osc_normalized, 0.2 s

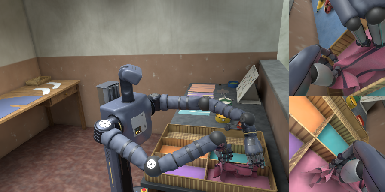R 591 79 879, 19 8 -98, -35 94 1, 0, tips 12 41 123, 26 47 125, 4 52 127, -13 47 121, -28 49 109. L 721 127 881, 20 6 -98, -35 94 -1, 0, tips 19 -52 117, 20 -73 124, 4 -42 123, -12 -54 121, -27 -88 110. Base. Camera 943 -904 1630, -61 72 -34, 78 62 -8

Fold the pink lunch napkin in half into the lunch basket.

[0.020, -0.052, -0.045, 0.000, 0.000, 0.000, 1.00, 0.000, 0.000, 0.000, 0.000, 0.000, 0.000, 0.000, 0.000, 0.000, 0.000, 0.000, 0.000, 0.000, 0.000, 0.000, 0.020, -0.056, -0.044, 0.000, 0.000, 0.000, 1.00, 0.000, 0.000, 0.000, 0.000, 0.000, 0.000, 0.000, 0.000, 0.000, 0.000, 0.000, 0.000, 0.000, 0.000, 0.000, 0.000, 0.000, 0.000]
